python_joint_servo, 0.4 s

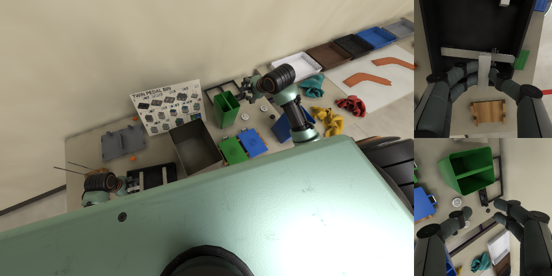R joints 2 33 124 27 -87 18, 520 -330 374, 57 0 -82, 82 0 57, 32, tips 0 -25 146, 12 24 147, -12 24 146. L joints -27 26 114 23 -85 10, 272 331 134, 0 0 -100, -100 1 0, 11, tips 0 15 145, 12 -13 146, -12 -13 146. Torso joints 906. Base. Camera 110 -17 884, 40 -11 -91, -27 -96 0
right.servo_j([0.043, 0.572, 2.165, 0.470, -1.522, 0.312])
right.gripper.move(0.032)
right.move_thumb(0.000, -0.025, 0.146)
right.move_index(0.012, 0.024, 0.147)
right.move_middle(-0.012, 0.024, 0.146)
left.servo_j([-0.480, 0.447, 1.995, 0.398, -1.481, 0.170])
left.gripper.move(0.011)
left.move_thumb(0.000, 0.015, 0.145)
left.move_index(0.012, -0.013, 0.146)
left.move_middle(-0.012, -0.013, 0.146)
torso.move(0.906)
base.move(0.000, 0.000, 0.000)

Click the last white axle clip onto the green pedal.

right.servo_j([0.044, 0.570, 2.163, 0.469, -1.522, 0.310])
right.move_thumb(0.000, -0.026, 0.146)
right.move_index(0.012, 0.024, 0.146)
left.servo_j([-0.512, 0.394, 1.828, 0.358, -1.303, 0.029])
left.gripper.move(0.000)
left.move_thumb(0.000, -0.005, 0.136)
left.move_index(0.012, 0.006, 0.137)
left.move_middle(-0.012, 0.006, 0.137)
